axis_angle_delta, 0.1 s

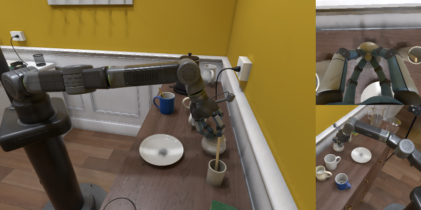R 570 -571 93, 33 -32 -89, -94 -4 -33, 24, tips 0 -23 146, 22 0 146, 1 17 145, -18 -1 145. Camera 120 -894 500, 47 73 -50, 84 -54 0

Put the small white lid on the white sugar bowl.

position: -0.1 0.0 0.3; gripper: 3.1; thumb: 0.0 -0.1 0.0; index: 0.2 0.0 0.0; middle: -0.1 0.5 0.1; ring: -0.5 0.0 0.1
